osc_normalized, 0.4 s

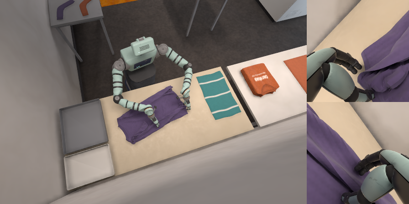R 706 -131 22, 11 2 -99, 99 12 11, 48, tips 12 9 104, 18 70 105, 3 70 105. L 691 218 29, 0 0 -100, -99 -11 0, 46, tips 13 -10 104, 18 -68 106, 3 -68 105. Base. Camera 941 -317 1430, -29 17 -94, 45 89 3

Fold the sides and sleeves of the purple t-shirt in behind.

[0.000, 0.000, 0.000, 0.000, 0.000, 0.000, 0.26, 0.007, 0.092, -0.006, 0.000, -0.062, 0.000, 0.000, -0.039, 0.000, 0.000, -0.022, -0.009, 0.000, 0.000, 0.000, 0.32, 0.006, -0.091, -0.013, 0.000, 0.062, -0.008, 0.000, 0.039, -0.008, 0.000, 0.000, 0.000]
